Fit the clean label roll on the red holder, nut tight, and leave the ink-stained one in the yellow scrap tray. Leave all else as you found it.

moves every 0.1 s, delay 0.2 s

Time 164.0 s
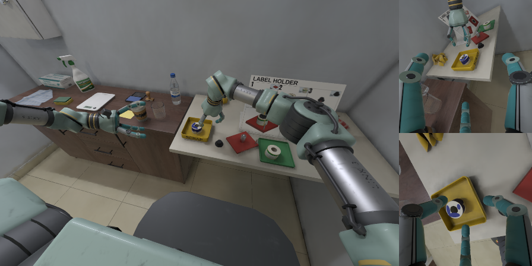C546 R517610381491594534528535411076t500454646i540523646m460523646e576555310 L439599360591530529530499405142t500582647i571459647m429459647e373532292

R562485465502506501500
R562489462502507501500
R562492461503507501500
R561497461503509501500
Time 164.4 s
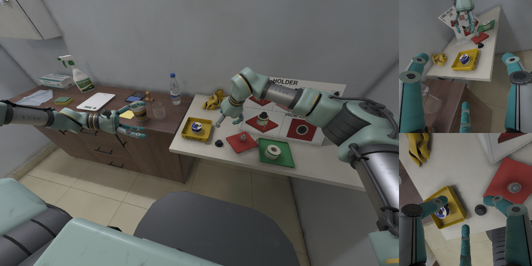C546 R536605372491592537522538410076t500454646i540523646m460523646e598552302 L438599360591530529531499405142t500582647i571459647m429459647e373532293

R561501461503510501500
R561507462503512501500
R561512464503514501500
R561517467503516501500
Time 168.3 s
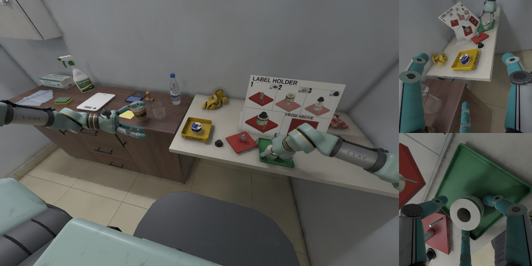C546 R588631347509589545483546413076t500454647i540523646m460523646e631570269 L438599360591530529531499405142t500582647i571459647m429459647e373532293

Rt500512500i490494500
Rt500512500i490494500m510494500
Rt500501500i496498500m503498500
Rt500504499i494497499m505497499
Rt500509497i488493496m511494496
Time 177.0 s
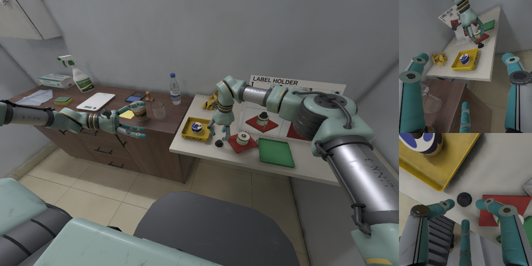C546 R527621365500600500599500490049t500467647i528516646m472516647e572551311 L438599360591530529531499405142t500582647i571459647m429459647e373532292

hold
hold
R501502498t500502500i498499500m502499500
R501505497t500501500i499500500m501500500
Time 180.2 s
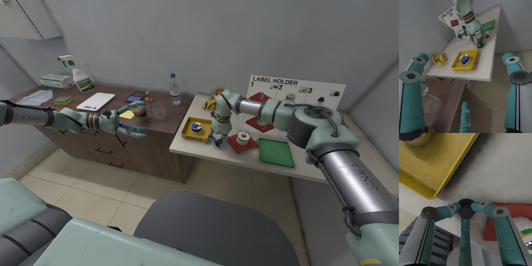C546 R526633364500600500600500491022t500482646i517510646m483509646e572559311 L438599360591530529531499405142t500582647i571459647m429459647e373532292

R515463500501471500500e510478498
R523459500500463500500
R532461501500456500500
R540467501500452500500
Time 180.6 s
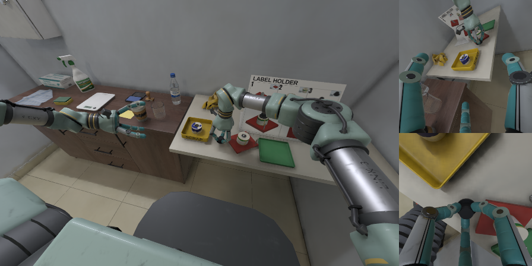C546 R529625364500600500599500514022t500482646i517510646m483509646e576552310 L438598360591530529531499405142t500582647i571459647m429459647e373532292

R545478501500450500500
R547487501500450500500i476484484m525488485
R545495502500455500500
R539499501500462500500
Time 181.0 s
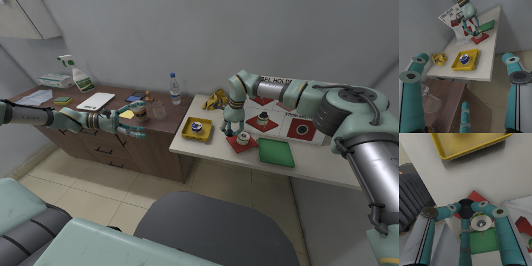C546 R541615365500600500579500561022t500482646i517510646m483509646e584544307 L438598360591530529531499405142t500582647i571459647m429459647e373532292

R530501501500473500500
R521501500500482500500
R512500499500490500500
R506500499
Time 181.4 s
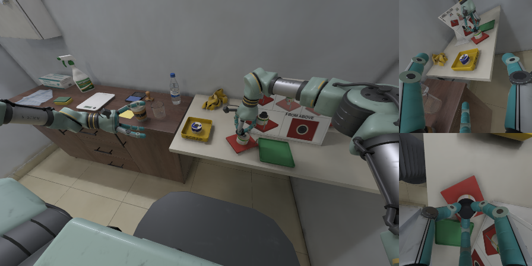C546 R553615366500600500549500587022t500482646i518510646m484510646e589544305 L438598360591530529531499405142t500582647i571459647m429459647e373532292

hold
R502499499500499500500
hold
hold
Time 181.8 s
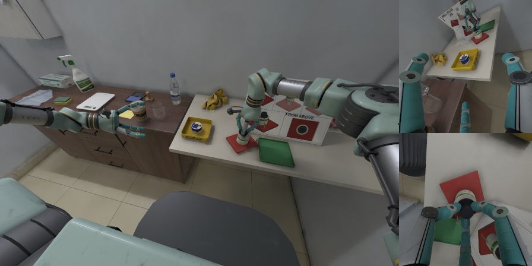C546 R555615366500600500544500590022t500482646i518510646m484510646e590544305 L438598360591530529531499405142t500582647i571459647m429459647e373532292

hold
R501499498
R502500497
R504502497
R506503496
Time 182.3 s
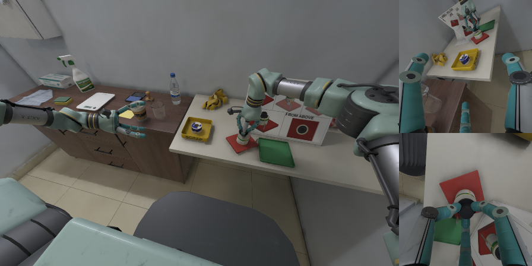C546 R555615366500600500543500590022t500482646i518510646m484510646e590544305 L438598360591530529531499405142t500582647i571459647m429459647e373532292

R506504496
R505505497
R503506498i474486484
R501507498
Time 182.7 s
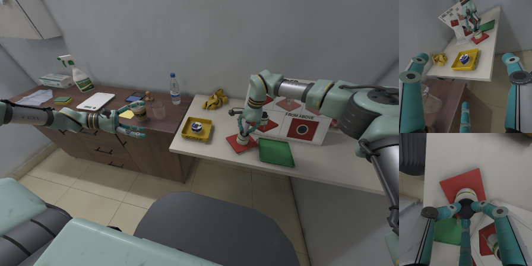C546 R557617365500600500543500590022t500482646i518510646m484510646e592544304 L438598360591530529531499405142t500582647i571459647m429459647e373532292

R500506498
R500504498
R501503498
hold
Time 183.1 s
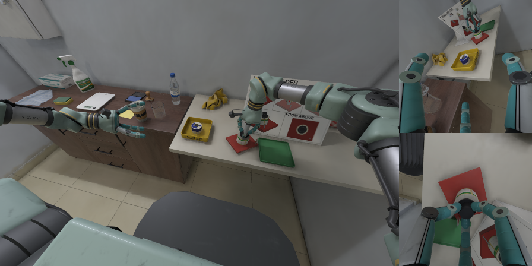C546 R557619365500600500543500590021t500483646i518510646m484510646e592546305 L438598360591530529531499405142t500582647i571459647m429459647e373532292

hold
R501501498500508500500
R500501498500517500500
R500501498500530500500
R500502498500541500500
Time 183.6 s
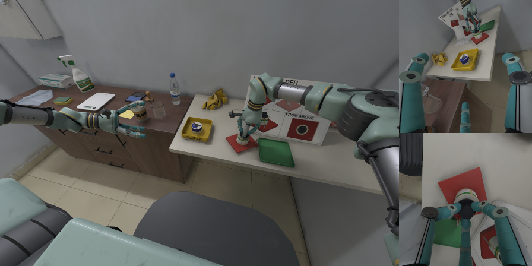C546 R557619365500600500549500587021t500483646i518510646m484510646e592546305 L438598360591530529531499405142t500582647i571459647m429459647e373532293

R500502498500553500500
R500502498499562500500
R500501499499568500500e496512503
R500501499499570500500
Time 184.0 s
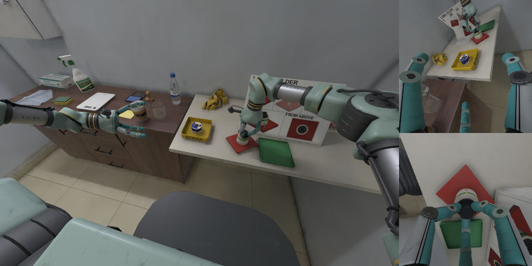C546 R557619365500600501585500553021t500483646i518510646m484510646e592547305 L438598360591530529531499405142t500582647i571459647m429459647e373532293

R500502499500571500500
R500501499500571500500
R500501499500572500500
R500501499500572500500
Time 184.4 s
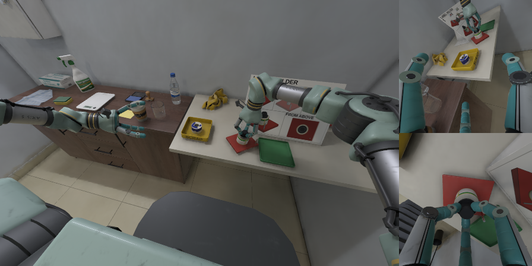C546 R556619366500600500598500480021t500483646i518510646m484510646e592549305 L438598360591530529531499405142t500582647i571459647m429459647e373531293

R500501499500572500500
R501501499500572500500
R501501499500572500500
R501501499500572501500
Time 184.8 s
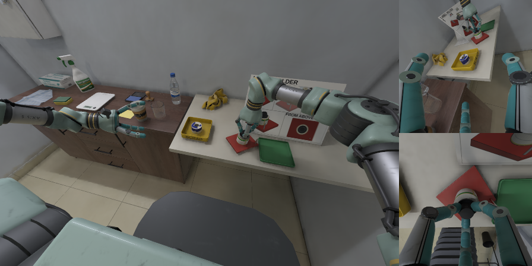C546 R556619366500600500556500417021t500483646i518510646m484510646e592551305 L438598360591530529531499405142t500582647i571459647m429459647e373531293

R501501499500572501500
R501501498500572501500e498514501 Le501502503
R501501498499572500500
R501501498499572500500
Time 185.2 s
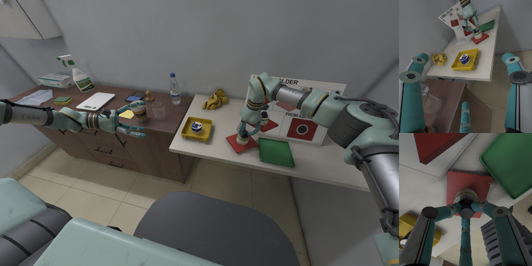C546 R557619366500600501482501402021t500483646i518510646m484510646e592554305 L438598360591530529531499405142t500582647i571459647m429459647e373531292

R501501498499572500500
R501501498500571501500
R501501497500571501500
R501501497500571500500
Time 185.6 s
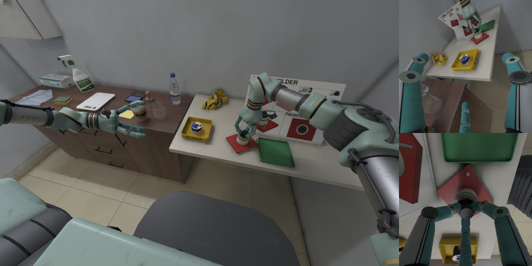C546 R557619366500600500418500443021t500482646i518510646m484510645e592557305 L438598360591530529531499405142t500582647i571459647m429459647e373532292

R501501497500572500500
R501501497500572500500e497517500
R501501497500572501500
R501501497500572501500
